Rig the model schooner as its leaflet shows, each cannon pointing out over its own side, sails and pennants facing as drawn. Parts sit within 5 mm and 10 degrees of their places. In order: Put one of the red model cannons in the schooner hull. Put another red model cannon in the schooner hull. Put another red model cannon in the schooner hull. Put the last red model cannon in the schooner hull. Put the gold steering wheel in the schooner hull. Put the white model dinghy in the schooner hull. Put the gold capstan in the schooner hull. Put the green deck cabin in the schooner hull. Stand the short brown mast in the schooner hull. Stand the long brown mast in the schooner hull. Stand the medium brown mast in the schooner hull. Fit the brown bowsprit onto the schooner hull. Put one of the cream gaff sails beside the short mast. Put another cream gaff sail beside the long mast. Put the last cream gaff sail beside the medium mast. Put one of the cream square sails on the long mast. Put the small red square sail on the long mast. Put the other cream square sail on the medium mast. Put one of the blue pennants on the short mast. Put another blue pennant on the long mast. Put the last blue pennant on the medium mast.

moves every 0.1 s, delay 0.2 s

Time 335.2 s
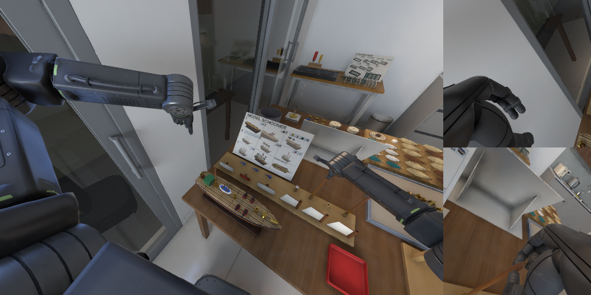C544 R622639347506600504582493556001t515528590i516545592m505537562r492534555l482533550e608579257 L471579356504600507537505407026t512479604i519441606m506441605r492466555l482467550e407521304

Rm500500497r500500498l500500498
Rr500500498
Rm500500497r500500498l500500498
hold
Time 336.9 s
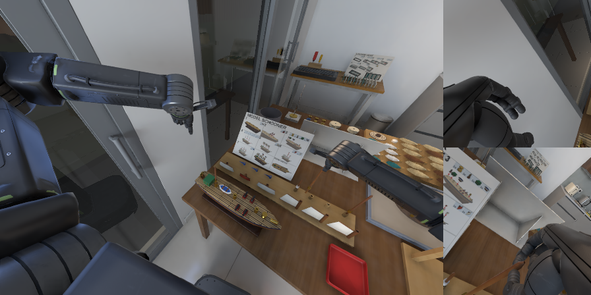C544 R605621345505600506570492571000t515529590i516545591m506538554r491535548l482535544e613572253 L471579356504600507537505407026t512479604i519441606m506441605r492466555l482467550e407521304

R434479493500478500500e497474513
R432480492499479501500e493474517
R432482493499479501500e489477520
R433483493499479501500e486480522
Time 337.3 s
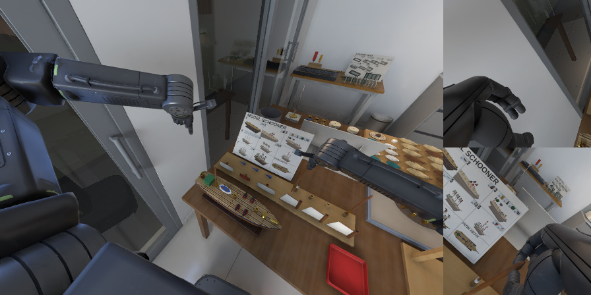C544 R584614343504600507550492586000t515529590i516545591m506538554r491535548l482535544e613566256 L471579356504600507537505407026t512479604i519441606m506441605r492466555l482467550e407521305

R434484493499479501500
R435484492499478501500
R434485493500478500500
R433487494500478500500
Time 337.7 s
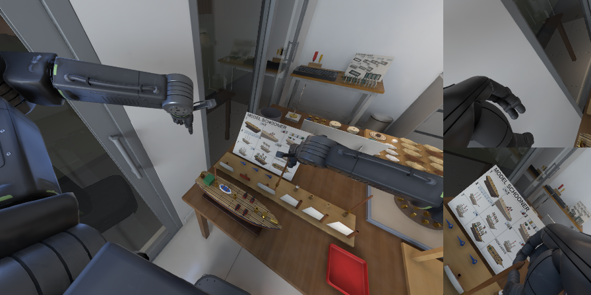C544 R561607341502600507527493596000t515529590i516545591m506538554r491535548l482535544e609559262 L471578356504600507537505407026t512479604i519441606m506441605r492466555l482467550e407520304

R433491496500478501500e472497526
R435496496500478501500e471496525
R439503497500479501500
R445509497500481500500
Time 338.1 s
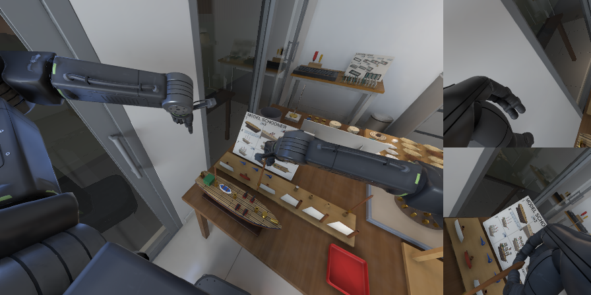C544 R538603339501600507502493600000t515529590i516545591m506538554r491535548l482535544e601557271 L471578356504600507537505407026t512479604i519441606m506441605r492466555l482467550e407520304

R459513497500486501500
R474514498500491501500
R487511498500495501500
hold
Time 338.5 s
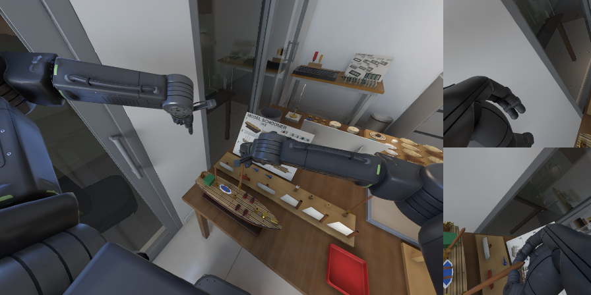C544 R519606339499600506479494598000t515529590i516545591m506538554r491535548l482535544e592558278 L471579356504600507537505407026t512479604i519441606m506441605r492466555l482467550e407520304

hold
hold
hold
hold
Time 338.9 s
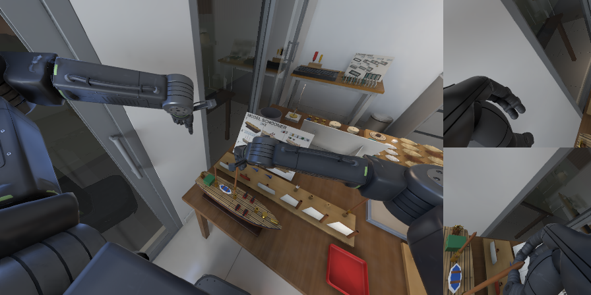C544 R515609338498600506475494597000t515529590i516545591m506538554r491535548l482535544e590560279 L471579356504600507537505407026t512479604i519441606m506441605r492466555l482467550e407520304

hold
R502499498
hold
R502499498
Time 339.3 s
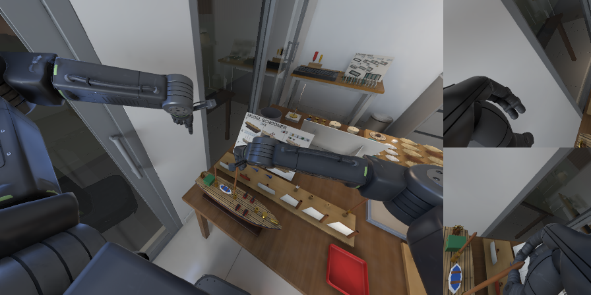C544 R515609338498600506475494597000t515529590i516545591m506538554r491535548l482535544e590560279 L471579356504600507537505407026t512479604i519441606m506441605r492466555l482467550e407521304

hold
hold
R501500498
R502502498
R504504498
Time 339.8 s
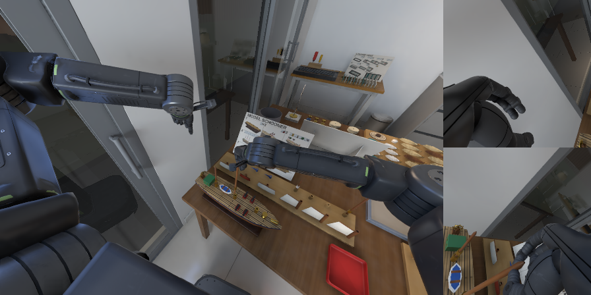C544 R516609338498600506475494597000t515529590i516545591m506538554r491535548l482535544e590560279 L471579356504600507537505407026t512479604i519441606m506441605r492466555l482467550e407520304

R504505498
R504505499
R503505499
R502506499
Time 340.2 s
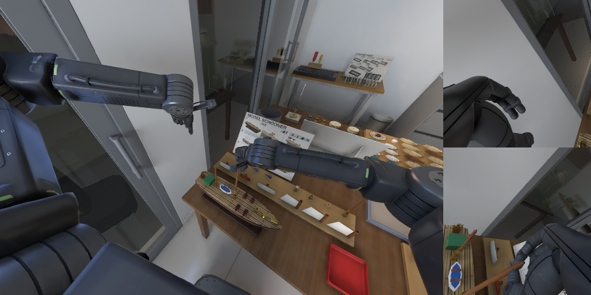C544 R516610338498600506475494597000t515529590i516545591m506538554r491535548l482535544e591561278 L471579356504600507537505407026t512479604i519441606m506441605r492466555l482467550e407520304

R501506499
R501506499
R500506498
R500506498
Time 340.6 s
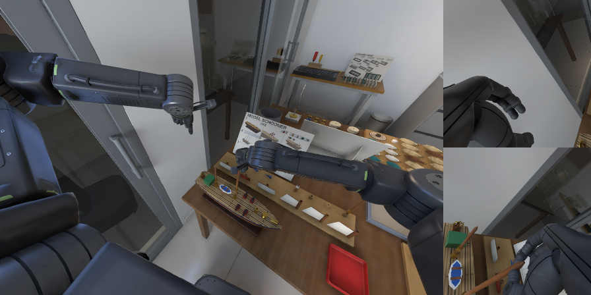C544 R517612338498600506475494597000t515529590i516545591m506538554r491535548l482535544e591563278 L471579356504600507537505407026t512479604i519441606m506441605r492466555l482467550e407521304

R500506498
R501506499
R501507499
R501507499
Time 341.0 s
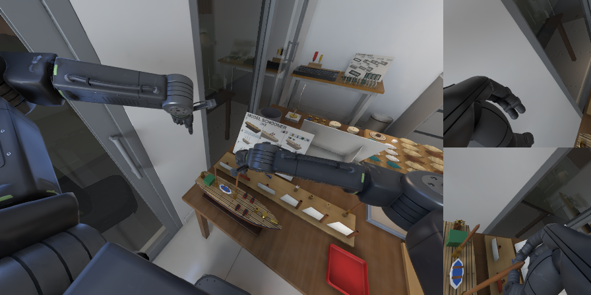C544 R517614338498600506475494597000t515529590i516545591m506538554r491535548l482535544e591564278 L471579356504600507537505407026t512479604i519441606m506441605r492466555l482467550e407520304

R501506499
R501506499
R501505499
R500505499
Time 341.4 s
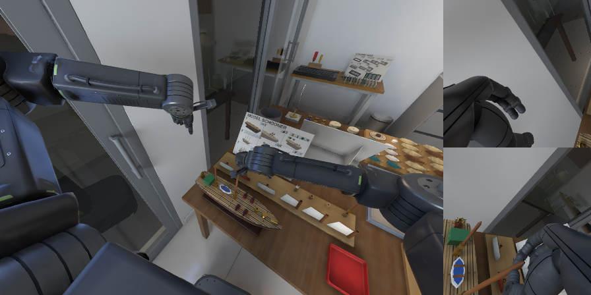C544 R517617338498600506475494597000t515529590i516545591m506538554r491535548l482535544e591566278 L471579356504600507537505407026t512479604i519441606m506441605r492466555l482467550e407520304

hold
hold
R501500498
hold
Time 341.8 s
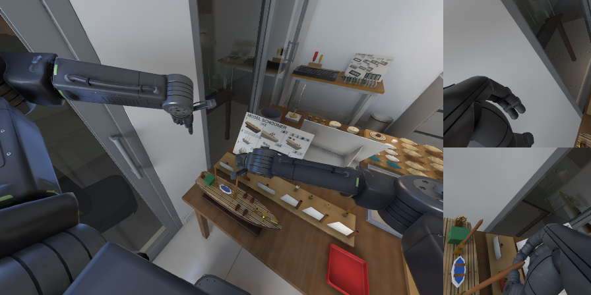C544 R517619339498600506475494597000t515529590i516545591m506538554r491535548l482535544e590567277 L471579356504600507537505407026t512479604i519441606m506441605r492466555l482467550e407520304

hold
Rt500502499i500498499
Rt500499500i500499500
Ri500501500
Rt500498500i500502500
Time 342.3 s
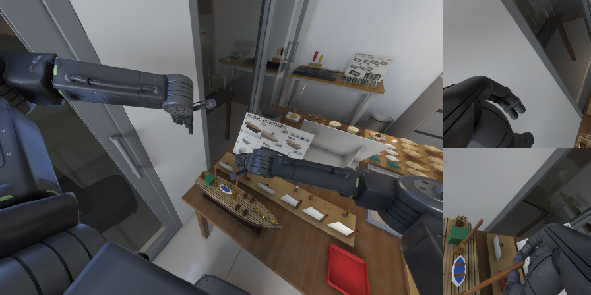C544 R517619339498600506475494597000t515528590i516545591m506538554r491535548l482535544e591567277 L471579356504600507537505407026t512479604i519441606m506441605r492466555l482467550e407520304

Rt500498500i500503500
Rt500497500i500503500
Rt500492501i499510500m500499503r500499502l500500501
Rt499494500i498511500m500499506r500498503l500498504
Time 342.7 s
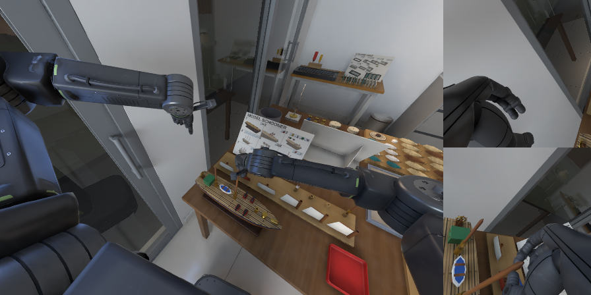C544 R517619339498600506475494597004t515526590i516547592m506538554r491535548l482535544e591567277 L471579356504600507537505407026t512479604i519441606m506441605r492466555l482467550e407520304

Rt499497500m500499506r500499505
Rm500500505l500499502
Rr500500503l500500501
Rl501500501
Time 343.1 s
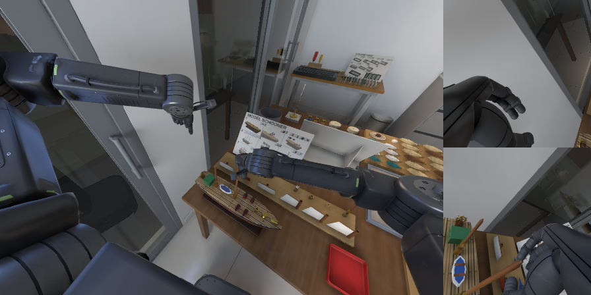C544 R517619339498600506475494597015t514520590i514558592m506536560r491534552l482533547e591567277 L471579356504600507537505407026t512479604i519441606m506441605r492466555l482467550e407520304

R500494499r500500502
R500485499l500500501e500488502
R503478499501501500500l500500501
R507477498501502500500l500500501
R517481496500506500500
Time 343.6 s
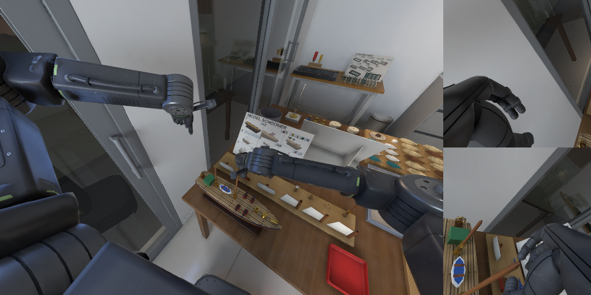C544 R517617339498600506475494597015t514520590i514559592m506537562r491534555l482533548e591566278 L471579356504600507537505407026t512479604i519441606m506441605r492466555l482467550e407521304

R530488493500510500500l501500501
R545494492500515500500m500500501
R558501492500519500500e530499476
R565505491500522500500e532500472
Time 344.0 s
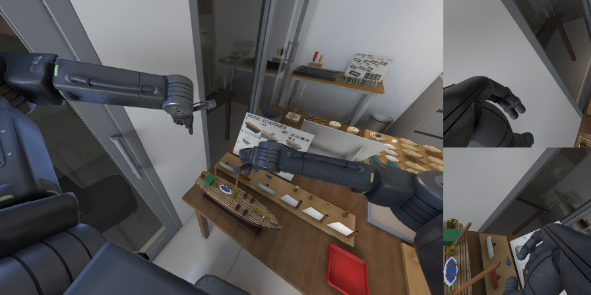C544 R522611338498600507481493598015t514520590i514559592m506537562r491534556l482533549e594562276 L471579356504600507537505407026t512479604i519441606m506441605r492466555l482467550e408521304

R567508491500523500500e530501471
R567509490500523499500
R567509491499523499500
R568510490499522499500
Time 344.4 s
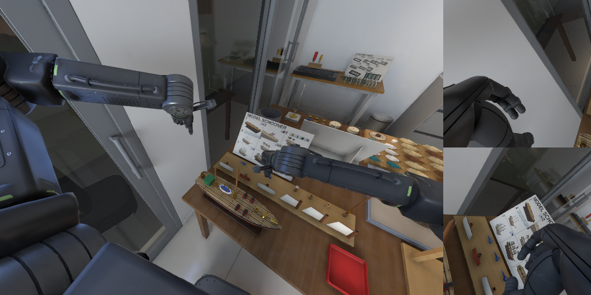C544 R542612336499600507505493600015t514520590i514559592m506537563r491534556l482533550e605562267 L471579356504600507537505407026t512479604i519441606m506441605r492466555l482467550e407521305

R568510489500522500500e522503468
R568510488500522499500e520501469
R568511488500522499500e517500471
R568511488500522499500e515501472
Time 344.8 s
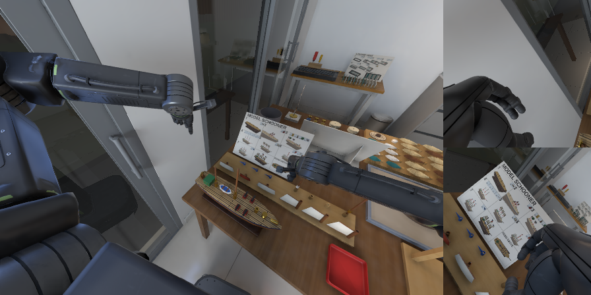C544 R562615333501600507528493596015t514520590i514559592m506537563r491534556l482533550e613563256 L471579356504600507537505407026t512479604i519441606m506441605r492466555l482467550e407521305

R568511488500522500500e513502473
R568511488500522500500e511501476
R568510489500522499500
R567509489500522499500
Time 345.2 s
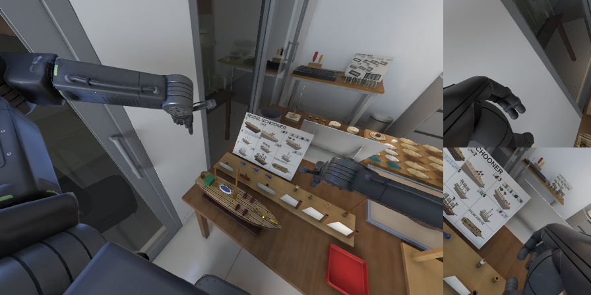C544 R586619329503600506551493586015t514520590i514559592m506537563r491534556l482533550e619564245 L471579356504600507537505407026t512479604i519441606m506441605r492466555l482467550e407521305

R566508489500521499500
R565508489500521499500
R565508488500521499500e503499491
R565510488500521499500
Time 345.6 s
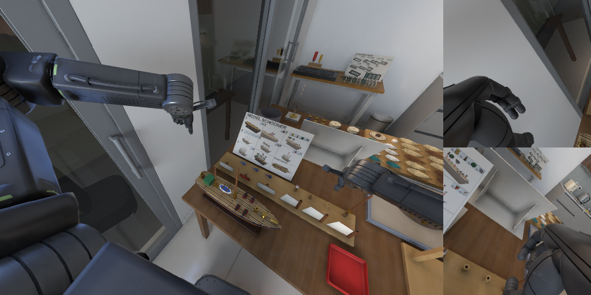C544 R612623325505600505574493567015t514520590i514559592m506537563r491534556l482533550e622564238 L471578356504600507537505407026t512479604i519441606m506441605r492466555l482467550e407520305

R565511488500521499500
R564513489500520500500
R561514489500519500500
R552515490500517499500
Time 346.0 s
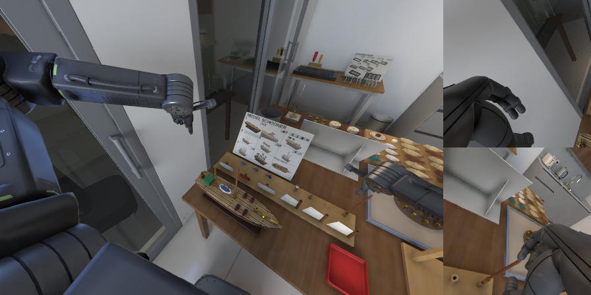C544 R635626322506600503588493547015t514520590i514559592m506537563r491534556l482533550e622564236 L471578356504600508537505407026t512479604i519441606m506441605r492466555l482467550e407520305

R539514492501513499500
R524511495501508499500
R512506497
R504502498500501499500
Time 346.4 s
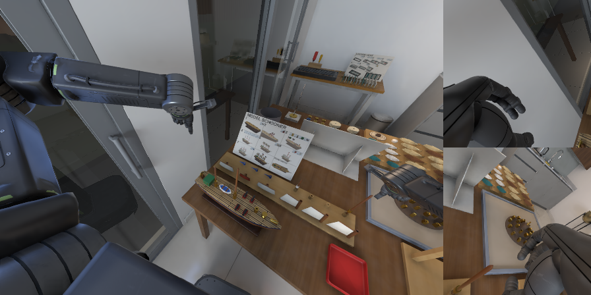C544 R653631318506600502596494528015t514520590i514559592m506537563r491534556l482533550e621567237 L471578356504600508537506407026t512479604i519441606m506441605r492466555l482467550e407520305

hold
hold
hold
hold
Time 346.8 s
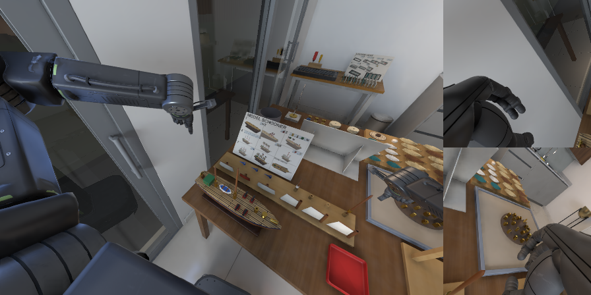C544 R657633318507600502597493525015t514520590i514559592m506537563r491534556l482533550e621568238 L471578356504600508537505407026t512479604i519441606m506441605r492466555l482467550e407520305

hold
R497499500
hold
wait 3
R496507506e495501512
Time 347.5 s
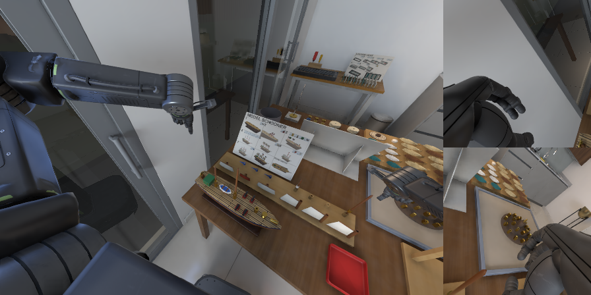C544 R656633318507600502597493525015t514520590i514559592m506537563r491534556l482533550e621568238 L471578356504600507537505407026t512479604i519441606m506441605r492466555l482467550e407520305

R493515512
R492522514
R493526511
R496524507
R498521503
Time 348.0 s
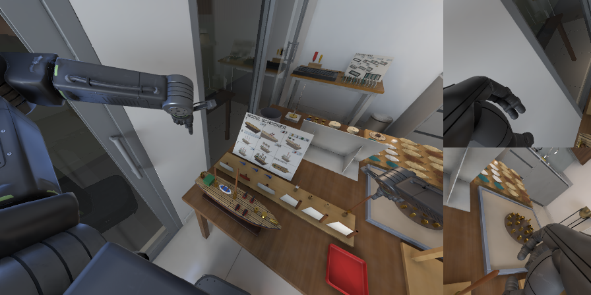C544 R655638321506600501597493525015t514520590i514559592m506537563r491534556l482533550e619570243 L471579356504600508537506407026t512479604i519441606m506441605r492466555l482467550e407521305

R499513500
hold
hold
hold
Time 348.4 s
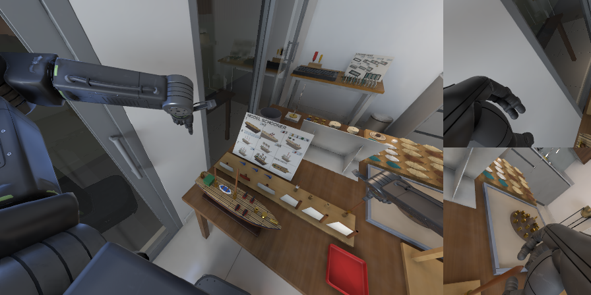C544 R654646323507600502597493525015t514520590i514559592m506537563r491534556l482533550e616574246 L471579356504600508537505407026t512479604i519441606m506441605r492466555l482467550e407521305

hold
Rt501505500i501495500
hold
Ri501495500
Ri500495500
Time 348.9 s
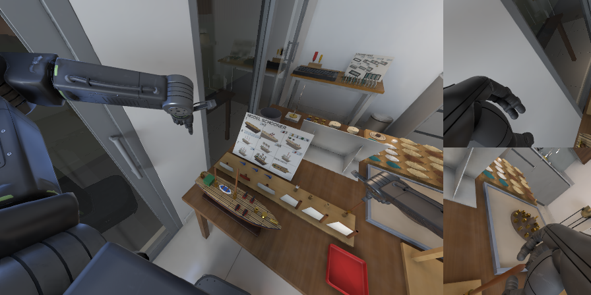C544 R654646323507600502597493525014t514521590i514558592m506537563r491534556l482533550e616574247 L471579356504600507537505407026t512479604i519441606m506441605r492466555l482467550e407521305

Rt500501500i500495500
Rt500502500i500495500
Rt500503500i501495500
Rt500503500i501495500
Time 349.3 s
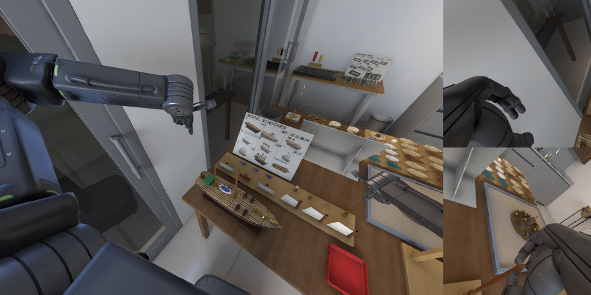C544 R654646323507600502597493525005t515526590i515550592m506537563r491534556l482533550e616574247 L471579356504600507537505407026t512479604i519441606m506441605r492466555l482467550e407521305

Rt500503500i501495500
Rt500499500i500499500
Rt500502498i500498498m500500499r500500499l500500499
Rt500504498i500497497m500500497r500500497l500500498
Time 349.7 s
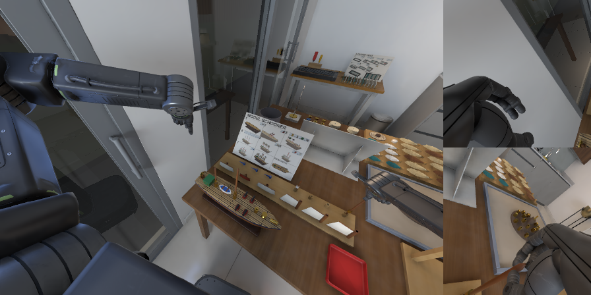C544 R654646323507600502597493525002t515527591i516545592m506537563r491534556l482533550e616574247 L471579356504600507537505407026t512479604i519441606m506441605r492466555l482467550e407521305

hold
Rt501505498i501496498m500500497l500500498
Rm500500497r500500498l501500498
R499499499r500500498
Rm500500497r500500498l500500498
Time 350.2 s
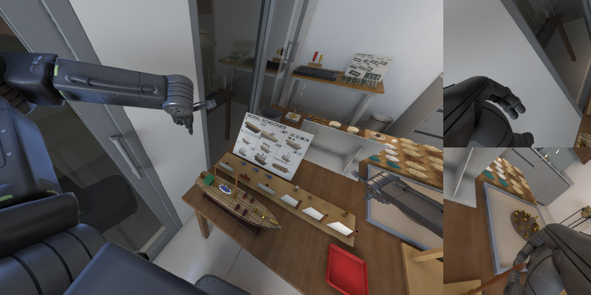C544 R654646323507600502597493525000t515529590i516545591m506537559r491534553l482533547e616574247 L471579356504600507537505407026t512479604i519441606m506441605r492466555l482467550e407521305

hold
R499498499m500500497r500501498
R499490499
R499480499r500501498l500501499
R497472499
R494469498500498500500
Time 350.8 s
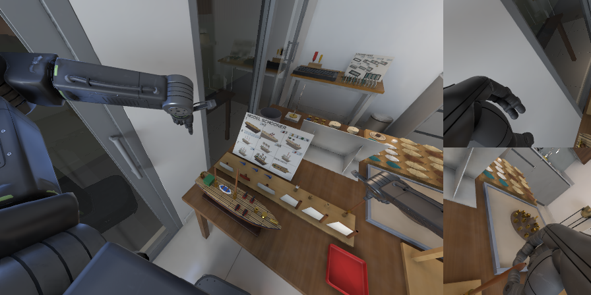C544 R654645323507600502597493525000t515529590i516545591m506537554r492534550l482533545e616574246 L471579356504600507537505407026t512479604i519441606m506441605r492466555l482467550e407521305

R484465498500494500500
R471463498500488500500e511482484
R458461497500483500500e512478479
R448461497500479500500
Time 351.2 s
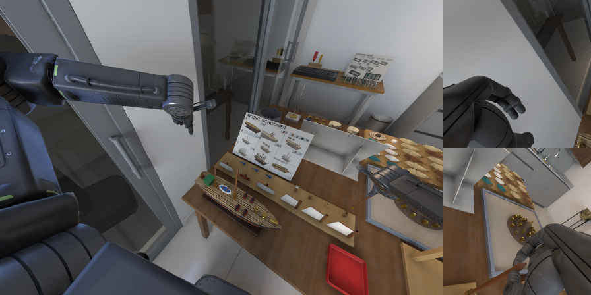C544 R652636323507600502596493527000t515529590i516545591m506537554r492535549l482534544e619570243 L471579356504600507537505407026t512479604i519441606m506441605r492466555l482467550e407521305

R442462497499477500500
R440464498499476501500
R439468498499475501500
R439471498500475501500
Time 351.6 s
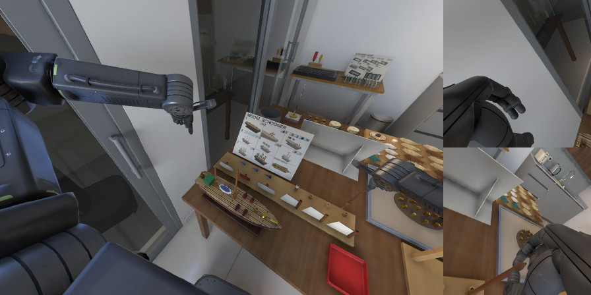C544 R638624323507600504589492545000t515529590i516545591m506537554r492535549l482534544e623563236 L471579356504600507537505407026t512479604i519441606m506441605r492466555l482467550e407520305

R438475498500475501500
R437477498500476501500e500490503
R435480498499476501500
R434484498499475501500
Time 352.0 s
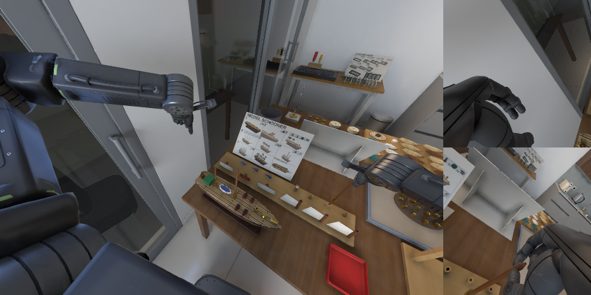C544 R615612323506600505570492571000t515529590i516545591m506537554r492535549l482534544e624560232 L471579356504600507537505407026t512479604i519441606m506441605r492466555l482467550e407520305

R434488499500475501500
R435491500500475501500
R436494499500475501500
R436497498500475501500e492500522
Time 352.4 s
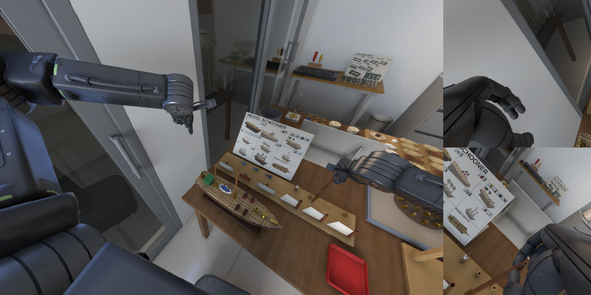C544 R594606322504600506547492588000t515529590i516545591m506537554r492535549l482534544e623557235 L471578356504600507537505407026t512479604i519441606m506441605r492466555l482467550e407520305

R437500497500475500500e490498525
R438502498500476500500
R438506499500476501500
R438510499500476501500
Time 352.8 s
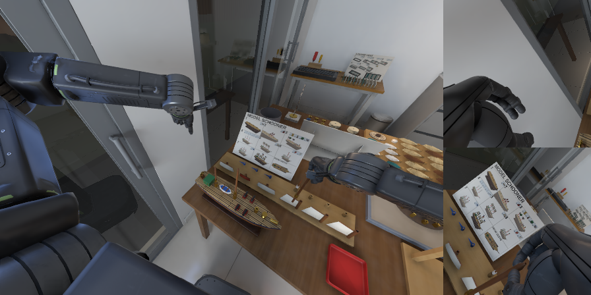C544 R572605322502600507520492598000t515529590i516545591m506537554r492535549l482534544e621558243 L471579356504600508537505407026t512479604i519441606m506441605r492466555l482467550e407521305

R441516499500476501500
R447521499500478501500
R460523499500483501500
R473523498500488501500e488512514
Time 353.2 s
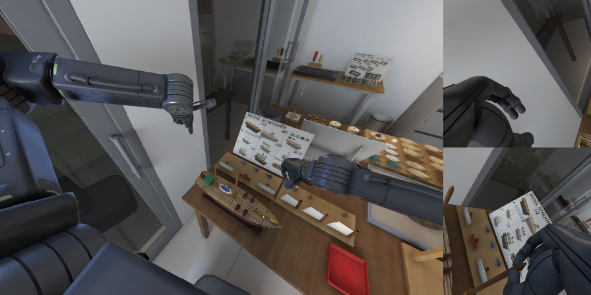C544 R551608322500600507492493599000t515529590i516545591m506537554r492535549l482534544e616559253 L471578356504600507537505407026t512479604i519441606m506441605r492466555l482467550e407520305

R486516498
R494508498
hold
hold
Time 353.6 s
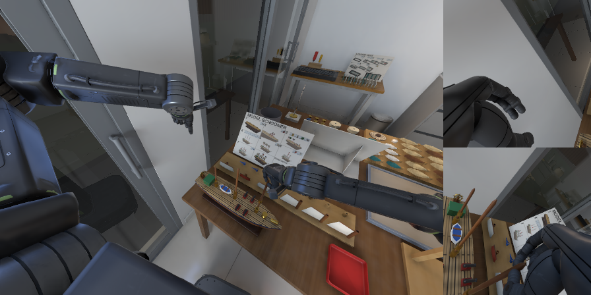C544 R540616322498600507476493597000t515529590i516545591m506537554r492535549l482534544e612564258 L471579356504600507537505407026t512479604i519441606m506441605r492466555l482467550e407520304

hold
hold
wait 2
R501499498
hold
